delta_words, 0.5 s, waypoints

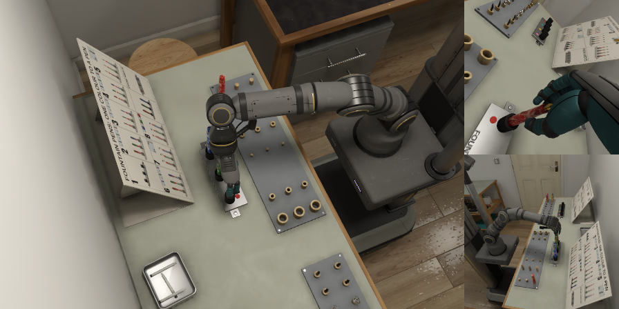R 35 1183 481, 0 100 0, 16 0 -99, 21, tips 12 23 104, 18 56 105, 3 56 105. Base. Camera 2148, 3 90 43, 100 -3 0

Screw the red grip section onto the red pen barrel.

R right 0 tipaway 0 close 16t500508500i500491500m500491500 B500500500
